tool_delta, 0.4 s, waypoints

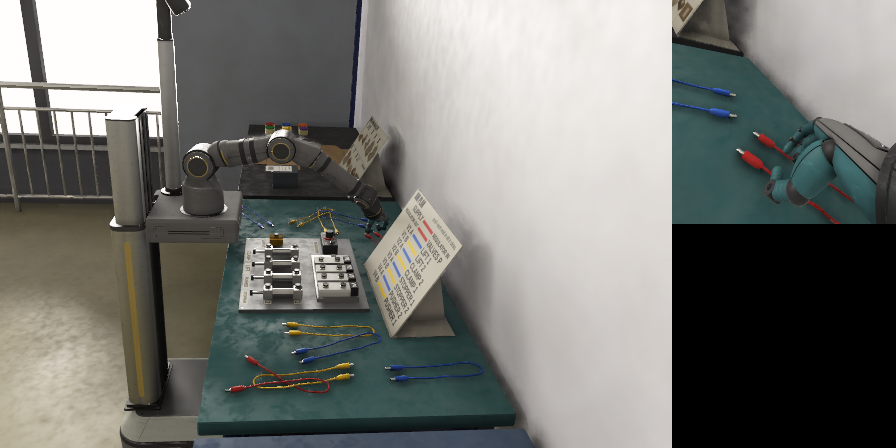R 181 797 1837, -17 95 26, 84 0 54, 13, tips 14 22 90, 14 57 91, 5 36 62. Base. Camera 832, 2 39 92, 100 -6 0

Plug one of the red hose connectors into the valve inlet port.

R516499541500500500501t500500500i500500500m500500500 B500500500
